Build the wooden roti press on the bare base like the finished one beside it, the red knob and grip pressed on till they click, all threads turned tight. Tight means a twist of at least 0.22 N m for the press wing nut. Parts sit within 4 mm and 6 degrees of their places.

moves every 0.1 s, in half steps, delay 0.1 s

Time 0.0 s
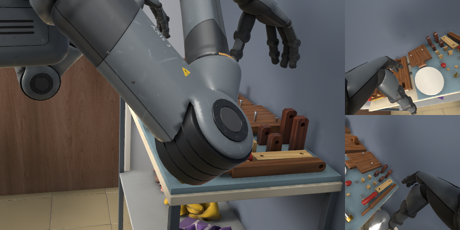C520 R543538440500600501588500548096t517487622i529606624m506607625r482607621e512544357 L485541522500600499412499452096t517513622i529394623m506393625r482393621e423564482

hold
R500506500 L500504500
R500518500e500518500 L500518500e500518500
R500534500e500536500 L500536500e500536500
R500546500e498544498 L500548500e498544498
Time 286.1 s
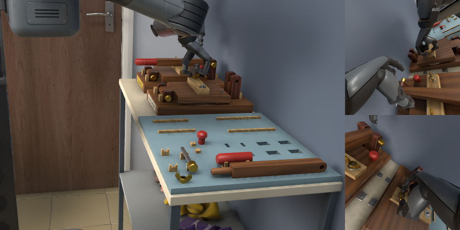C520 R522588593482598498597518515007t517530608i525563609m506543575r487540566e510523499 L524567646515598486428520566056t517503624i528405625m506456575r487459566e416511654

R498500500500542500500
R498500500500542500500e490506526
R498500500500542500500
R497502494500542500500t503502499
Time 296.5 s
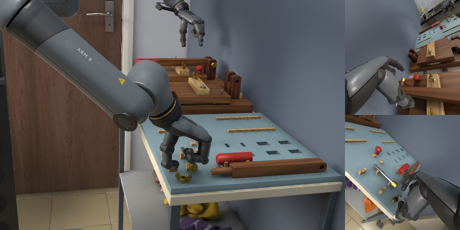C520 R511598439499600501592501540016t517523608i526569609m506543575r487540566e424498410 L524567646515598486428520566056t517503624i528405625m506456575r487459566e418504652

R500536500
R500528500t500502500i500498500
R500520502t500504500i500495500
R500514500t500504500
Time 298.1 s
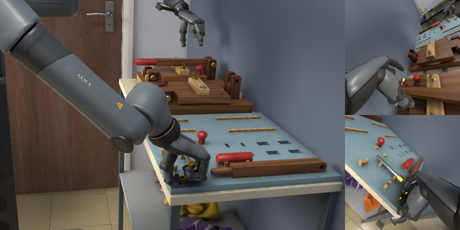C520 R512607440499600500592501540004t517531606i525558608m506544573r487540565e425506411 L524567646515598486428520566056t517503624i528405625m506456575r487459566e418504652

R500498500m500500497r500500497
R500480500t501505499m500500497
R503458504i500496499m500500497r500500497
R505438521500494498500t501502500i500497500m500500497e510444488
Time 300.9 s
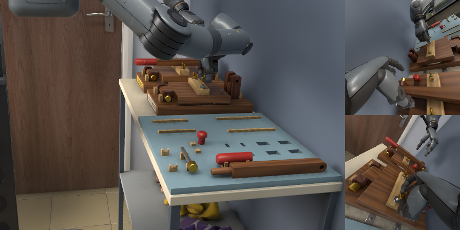C520 R530585568498600503490497599003t516531607i525557608m506545564r486543557e498531466 L524567646515598486428520566056t517503624i528405625m506456575r487459566e418504652

R500500500500500500500t502502500i500497499m500500501r500499501
Rm500500502r500499502
Rt501503499m500500503
Rr500499502
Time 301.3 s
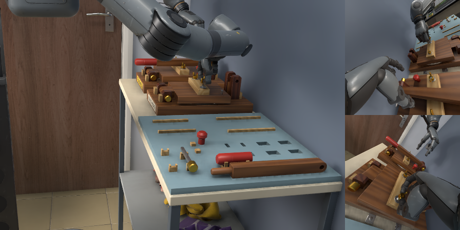C520 R530586568498600503490497599004t517531608i525558609m506545564r487542557e498532466 L524567646515598486428520566056t517503624i528405625m506456575r487459566e418504652

hold
hold
hold
hold
R502504498499500504500
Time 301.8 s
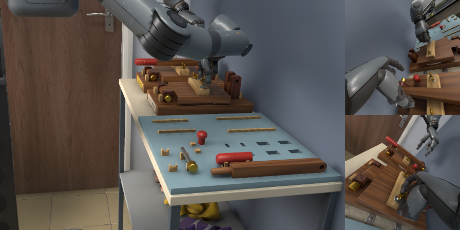C520 R530586568498600503490497599004t517531607i525558609m506545567r487541559e498532466 L524567646515598486428520566056t517503624i528405625m506456575r487459566e418504652

R502506498499500508500
R500508500
R500510500
R500510500
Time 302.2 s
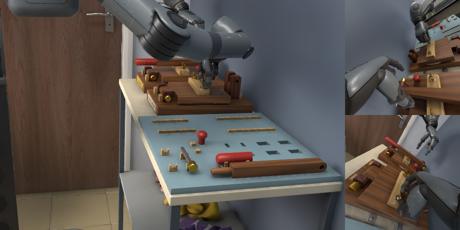C520 R530587568495600503490497599004t517531607i525558609m506545567r487541559e498532467 L524567646515598486428520566056t517503624i528405625m506456575r487459566e418504652

R500508500
Rm500499501r500500501
hold
hold
Re506492499
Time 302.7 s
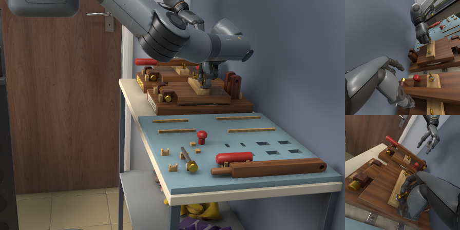C520 R530588568495600503490497599003t517531607i525557609m506544567r487541560e497533468 L524566646515598486428520566056t517503624i528405625m506456575r487459566e418504652

Rt501504499i500496498m500501499r500500499e521470495
R500500500m500501498r500501498e533450491
Rt501505499i500495498e535444492
R502500500t501504499i500496498m500500498r500501498e532444497
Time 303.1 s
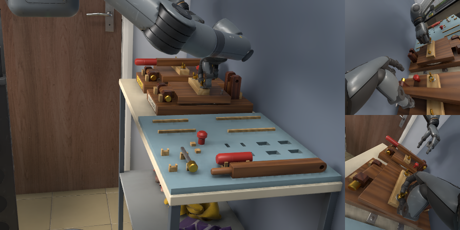C520 R530588568495600502490497599003t517531607i525557608m506544566r487542559e501527466 L524567646515598486428520566056t517503624i528405625m506456575r487459566e418504652

R502498500500500500500t501503499i500497499e529444501
Rm500500501r500499500e527444504
Re526444508
R504498499r500499502e522448511
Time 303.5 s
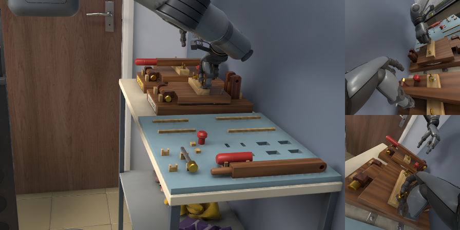C520 R530588568494600502489497599003t517531607i525557609m506544565r487542558e508514466 L524567646515598486428520566056t517503624i528405625m506456575r487459566e418504652

Re518450511
Ri500496498r500500501e516452514
Rt501504499m500500499r500501499e515454516
R502498500500500498500t501505498i500495497m500500498r500501498e513454518
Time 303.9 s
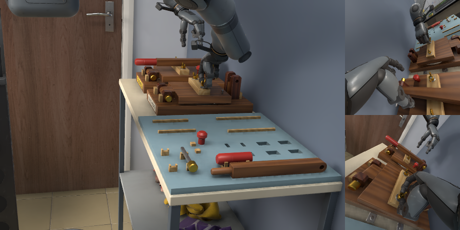C520 R530589568494600502489497599003t517531607i525557609m506545566r487541559e512503469 L524567646515598486428520566056t517503624i528405625m506456575r487459566e418504652

Re511458520
Rm500500498r500501498e507462515
R502498500t501506498i500494497e507464519
Re507466521
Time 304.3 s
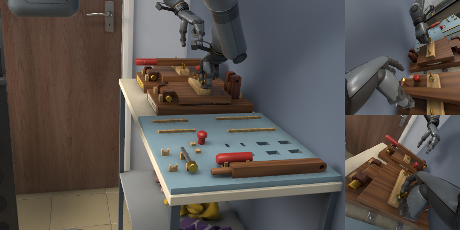C520 R530589568495600502489498599003t517532607i525557609m506545564r486543557e515494473 L524566646515598486428520566056t517503624i528405625m506456575r487459566e418503652

R502496502e505466521
Re503468520
Re503470520
Re503470518
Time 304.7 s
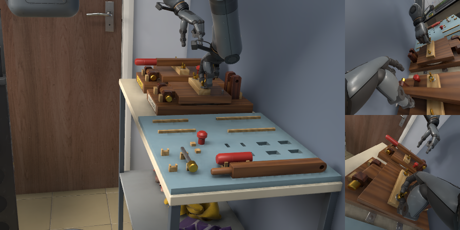C520 R530589568494600502489498599002t517532608i525557609m506545564r486543556e516487477 L524566646515598486428520566056t517503624i528405625m506456575r487459566e418503652

R502496500502504500500e500474514 Le500502500
R504496499502526498500
R506498497502552498500
R505498495502568500500
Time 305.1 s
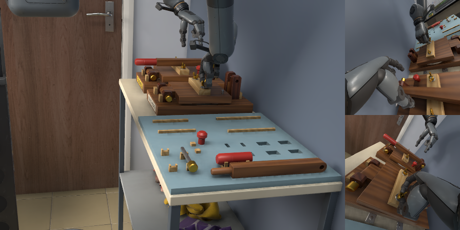C520 R530589567495600502497498600002t517532608i525557609m506545564r486543556e516482479 L524567646515598486428520566056t517503624i528405625m506456575r487459566e418504652

R505496493502574500500
R507496491502580500500
R508496489502584500500
R506496489502586500500e501528504
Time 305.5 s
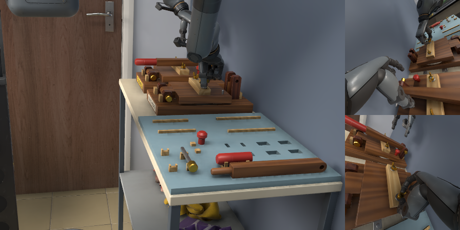C520 R531589566497600504549498587002t518532608i525557609m506545564r486543556e515486472 L524567646515598486428520566056t517503624i528405625m506456575r487459566e418504652

R503498491504588497500e502528522
R495498495504588497500t500504498i499495498e502534536
R495498497502590500500
R493500497502592500500e501536557
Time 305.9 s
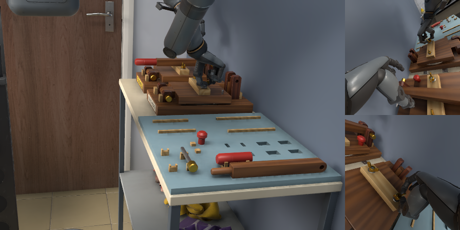C520 R532588564501600505592497539000t517535606i525554607m506545564r486543556e515492475 L525566646515598486428520566056t517503624i528405625m506456575r487459566e418503652

R491500497500592500500t502504499i500496498
R492498501500594500500
R492498503500588500500t502503499i500498499e488540563
R494498503500556500500t501501500i500499500
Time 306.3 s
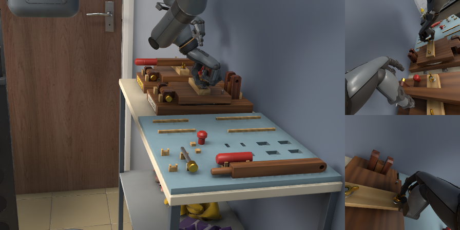C520 R531588563503600503596498471000t516537606i524551607m506545564r486543556e514501487 L524566646515598486428520566056t517503624i528405625m506456575r487459566e418504652

Rt500499500i500501500
R501498504500504498500t500498500i500502500
Rt501497500i500503500
Rt501497500i500503500
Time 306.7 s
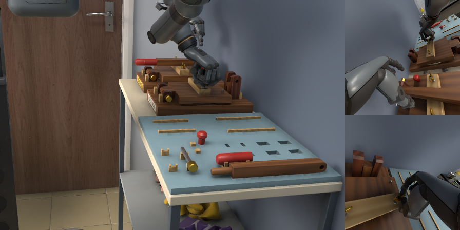C520 R530588563504600502586497448000t515536606i524552607m506545564r486543556e513504493 L524567646515598486428520566056t517503624i528405625m506456575r487459566e418504652

Rt501494500i500507500m500500502r500499502
Rt502493501i501507501m500499506r500499505
Rt503492502i501506501m500500506r500499505
Rt503494502i500504501m500500506r500499505
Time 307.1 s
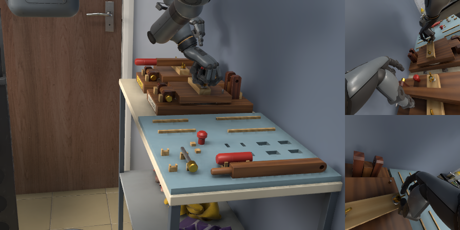C520 R530588564505600502586497448004t515530606i525559607m506544566r487542558e513504493 L524567646515598486428520566056t517503624i528405625m506456575r487459566e418504652

Ri500502501m500500506r500499505
Rr500499504
Rr500499503
Rt501501500
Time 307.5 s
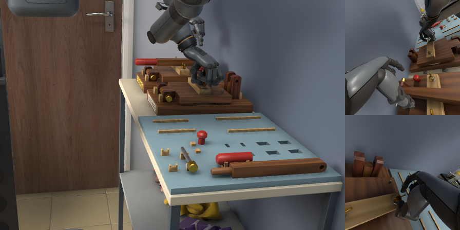C520 R530588564505600502586497449012t518525608i525562609m506544573r487541565e513504493 L524567646515598486428520566056t517503624i528405625m506456575r487459566e418504652

R498500500m500500501
Rt501502500r500500501
R498498500500492502500
R502490502497454505500t500502500
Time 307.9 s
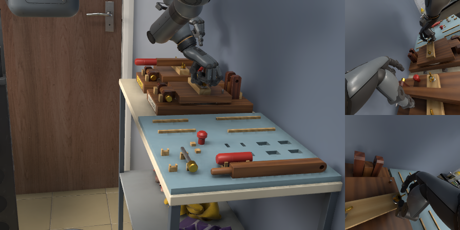C520 R530588564505600502586497449010t518526608i525562609m506544575r487540566e513504493 L524567646515598486428520566056t517503624i528405625m506456575r487459566e418504652

R507480503493414507500e514448451
R507476503493396507500e513432431
R505476503495390509500t499502500e506438424
R503482504497390509500t499503500e501448429
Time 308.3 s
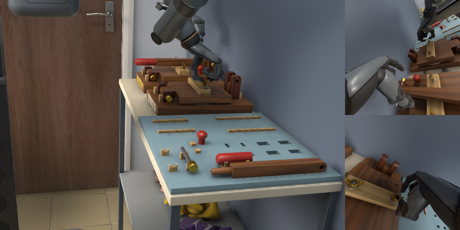C520 R531584565499600500600501509009t518527608i525562609m506544575r487540567e515495484 L524567646515598486428520566056t517503624i528405625m506456575r487459566e418504652

R503486506497390507500e497450444
R501492506495388507500e495448470 Le502496500
R499496508495390505500e499434504
R495502509495398505500
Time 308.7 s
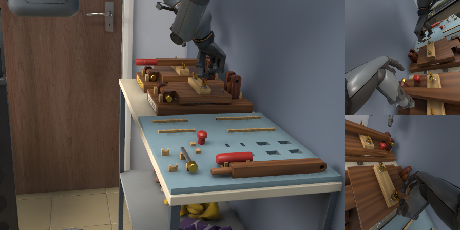C520 R531582565497600494561507579006t517530608i525562609m506544575r487540567e515483473 L524566646515598486428520566056t517503624i528405625m506456575r487459566e418503652

R494500513494404503500
R500496510496420501500
R505492507498442498500
R505492505498456498500e483470570
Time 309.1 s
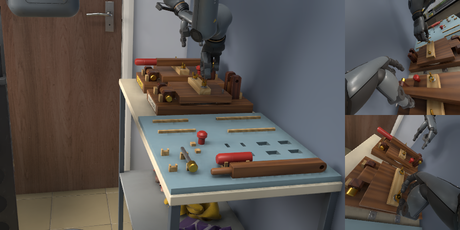C520 R530582567500600490500510600006t517530608i525562609m506544575r487540567e514466489 L524567646515598486428520566056t517503624i528405625m506456575r487459566e418504652

R500498502496458499500e495502533
R500502498496458501500e501514518
R500502498494446499500e502520522
R495502505493420497500e501532530
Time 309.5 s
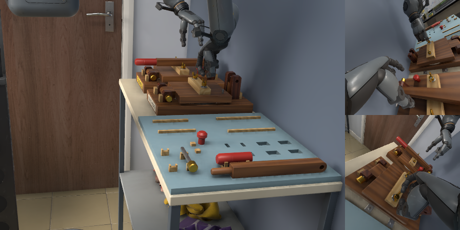C520 R530582567504599489467512594006t517530608i525562609m506544575r487540567e512463499 L524566646515598486428520566056t517503624i528405625m506456575r487459566e418504652

R493506507493400497500e505554530
R492516503491392495500e506572527
R498522498493434495500e506558511
R502522498498524498500e508520485
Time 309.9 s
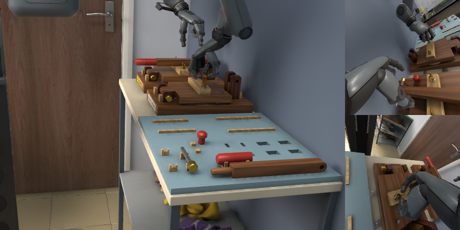C520 R529584568515599492415517549006t517530608i525562609m506544575r487540567e512473505 L524567646515598486428520566056t517503624i528405625m506456575r487459566e418504652

R504514497502592502500e508484462
R503506495504616501500e507470454
R507504495504620499500
R508500499504620501500i500501501
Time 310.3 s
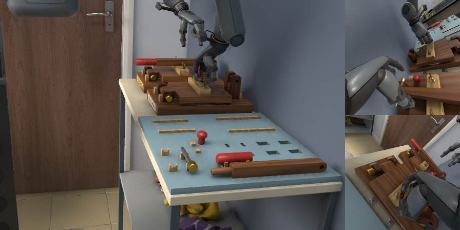C520 R530587567507598484461518590006t517530608i525562609m506544575r487540567e514473499 L524566645515598486428520566056t517503624i528405625m506456575r487459566e418504652

R508500497502618502500
R511498494502618502500
R511498492504618499500e490474516
R507498491504618499500e501502496
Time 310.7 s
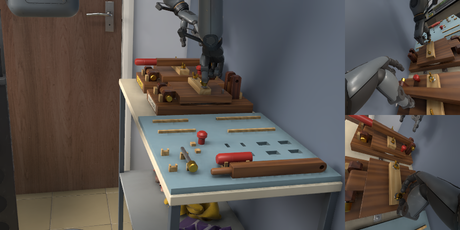C520 R530587567491598485545518587007t517530608i525564610m506544575r487540567e512465497 L524567646515598486428520566056t517503624i528405625m506456575r487459566e418504652

R502502488502618500500i500499499e515544469
R497506484498616502500e519568469
R496504486498616502500e512560496
R493500495500616500500e501540532
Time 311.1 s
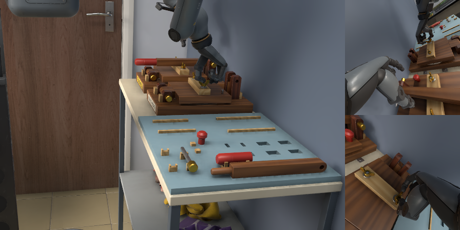C520 R531587565482598497596519520007t517530608i525563609m506544575r487540567e514471493 L524566646515598486428520566056t517503624i528405625m506456575r487459566e418504652

R492500501502618498500
R493500507502618500500e493532554
R495498507500572500500e494520537
R503494506498480498500t502500499
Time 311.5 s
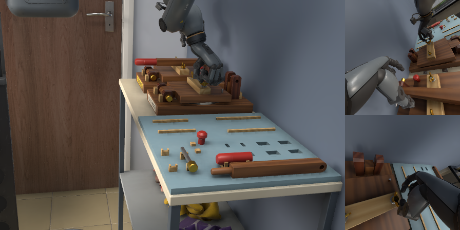C520 R529587564485598511579518441006t516530608i525563609m506544575r487540567e514479500 L524566646515598486428520566056t517503624i528405625m506456575r487459566e418504652

R509490505498410498500e504470465
R509482503498384500500e504458451
R505480503500378500500t500499500e502462449
R503482508500378500500e500466449
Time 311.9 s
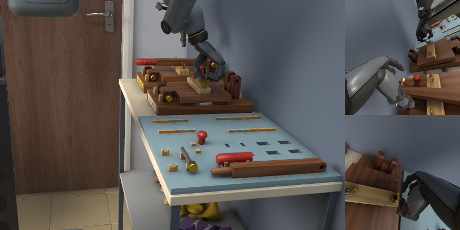C520 R531584565482598500598518498006t518530607i525563609m506544575r487540567e515474496 L524566646515598486428520566056t517503624i528405625m506456575r487459566e418504652

R502488510498378500500e495464470
R504494510500378500500e492464491
R502498512500380500500
R496500513500380498500
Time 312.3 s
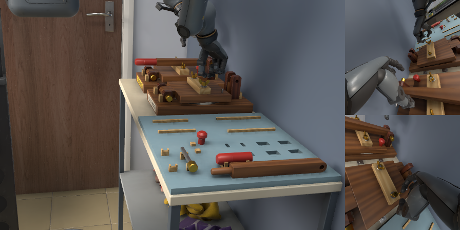C520 R531582566488598486563518575007t517530607i525563609m506544575r487540567e514466490 L524567646515598486428520566056t517503624i528405625m506456575r487459566e418504652

R494498511500392498500
R497496507500422500500
R499498506500448500500e496502523
R501500504500458500500
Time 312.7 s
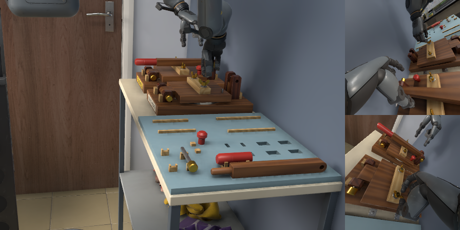C520 R530582567500598482501518598007t517530607i525563609m506544575r487540567e511460500 L524567646515598486428520566056t517503624i528405625m506456575r487459566e418504652

R502502498498458500500e505516503
R498500500500456500500
R495500505500432500500e512540498
R493500507498402500500e515564495
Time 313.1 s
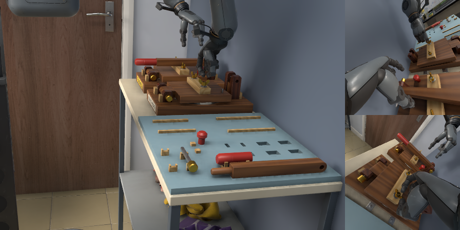C520 R530582568506599484467517593007t517530607i525563609m506544575r487540567e511463501 L524566646515598486428520566056t517503624i528405625m506456575r487459566e418503652

R496512501496386499500e514586502
R496522499496386501500e508596511
R499518496496424501500e502570514
R501510496498470500500
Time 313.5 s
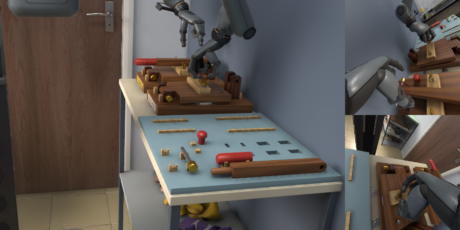C520 R529584569516599493410517541006t517530607i525562607m506544575r487540567e514480502 L524567646515598486428520566056t517503624i528405625m506456575r487459566e418504652

R501510496i500501502
Ri500502503
hold
hold
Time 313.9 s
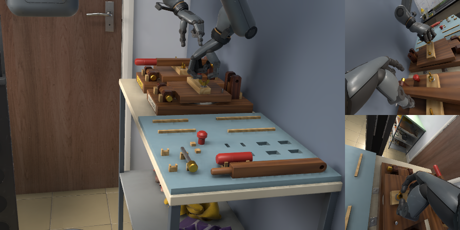C520 R529584569516599494408517535006t517530607i525561607m506544575r487540567e514483503 L524566646515598486428520566056t517503624i528405625m506456575r487459566e418504652

R501520494500548498500i500503504
R501530492502598500500
R505530491502620500500i500506505
R509526491502622500500i501508507
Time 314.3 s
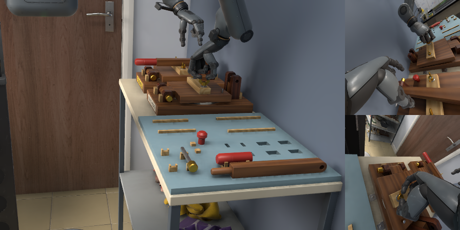C520 R528585568512599488433517572004t517530607i525557605m506544575r487540567e515481497 L524566646515598486428521566056t517503624i528405625m506456575r487459566e418504652

R511526490502620500500i501510508
R513524490502616500500i501511509
R512524488500592500500i501512510
R512526486500566500500i501513510
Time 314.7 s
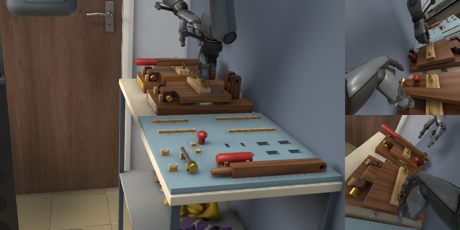C520 R528585568498599484509516598005t517529607i525559605m506544575r487540567e514470493 L523566646515598486428521566056t517503624i528405625m506456575r487459566e418504652

R508526487498554500500i501513510
R506526487498550502500i501514509e489484534
R504528487498554502500i501514509e491492530
R504528487496580503500i501515509e493498530
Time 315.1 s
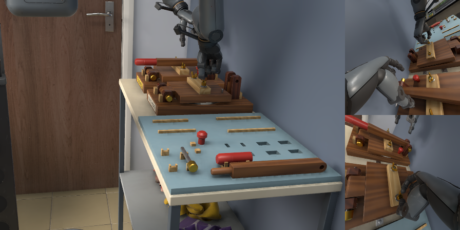C520 R528584568492599488546515587006t517530607i525560608m506544575r487540567e512463498 L524566646515598486428520566056t517503624i528405625m506456575r487459566e418504652

R502530486496606503500e503518516
R499532482496620503500i501516509e516552489
R496534478495622505500e523586480
R495534479495622509500i501517508e514580502
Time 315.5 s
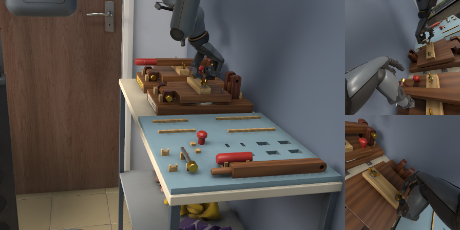C520 R528584568486599499594514531006t517529607i525560608m506544575r487540567e512465498 L523566645515598486428521566056t517503624i528405625m506456575r487459566e418504652

R495534479495622509500i501517508e502560536
R492534485495622507500i502518508e496550547
R492532489495606507500e493546546
R496528486495524507500i502519508e498518514
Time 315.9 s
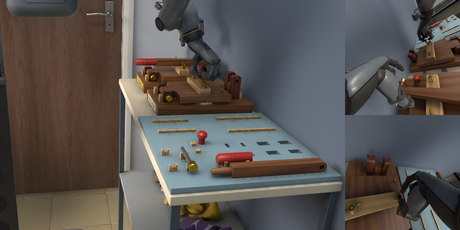C520 R528584568488599512584516448006t517529607i525560608m506544575r487540567e514476502 L523566646515598486428521566056t517503624i528405625m506456575r487459566e418504652

R502524486493434507500e505492479
R504516485493392505500i502519508e507476456
R504508489493382505500e506472448
R507504495494382503500e505476442
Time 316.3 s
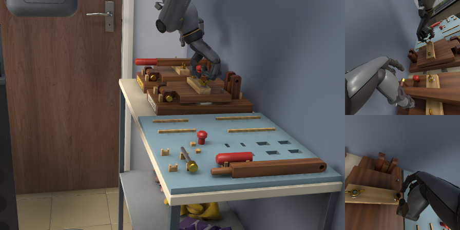C520 R527584567484599503598516491008t517529607i525564610m506544575r487540567e514474499 L524566645515598486428520566056t517503624i528405625m506456575r487459566e418504652

R508504499494382503500e506494436
R506506501494382503500e505506442
R506508501496380503500i501511503
R503508506496380501500i501508503
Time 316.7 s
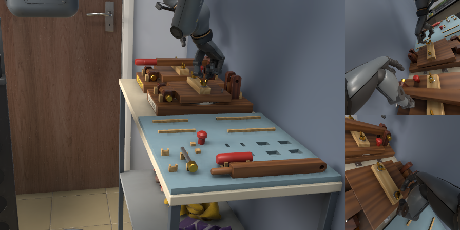C520 R528582566488599488569517570010t517529607i526569613m506544575r487540567e515471487 L524566645515598486428520567056t517503624i528405625m506456575r487459566e418504652

R499508508496386501500t500501500i501506502 L501502504
R497508509498414500500i500503501 L499504506
R499504508498446498500i500502501e483478559
R498504502498460500500i500501501e496502527
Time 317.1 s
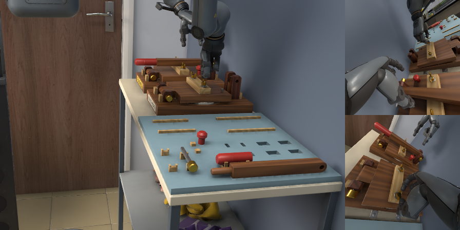C520 R529583568499599484505516599010t517530607i526570612m506544575r487540567e511462497 L524567646515598486428520566056t517503624i528405625m506456575r487459566e418504652

R499506494496464501500i500499500e502512510 L503498495
R499506492496464501500i500497499
R499506496498462500500i500496498
R496504503498438500500i500495498e507530505 L500502500
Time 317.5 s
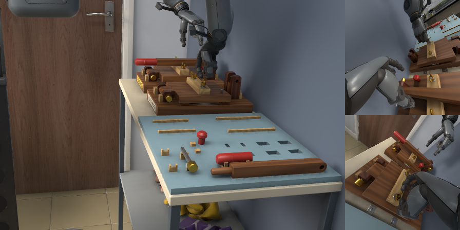C520 R529583567504598483477517596009t517530607i526569612m506544575r487540567e511463501 L524566646515598486428520566056t517503624i528405625m506456575r487459566e417504652

R494502503498406500500i500495498e514554498 L500502500
R498510498498388498500e515576504
R498520498498386498500i500498499e510592513 L500500500
R500524498498454500500e510578488
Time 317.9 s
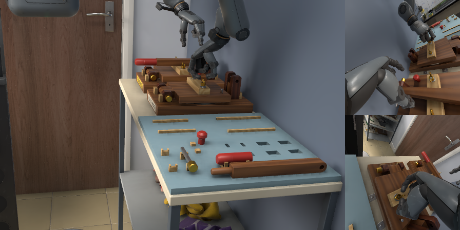C520 R529585568515598490420517558007t517530607i525564610m506544575r487540567e513473502 L524567646515598486428520566056t517503624i528405625m506456575r487459566e418504652

R504520499498548500500
R504512499502604502500
R504504497504618501500
R503498495504620501500
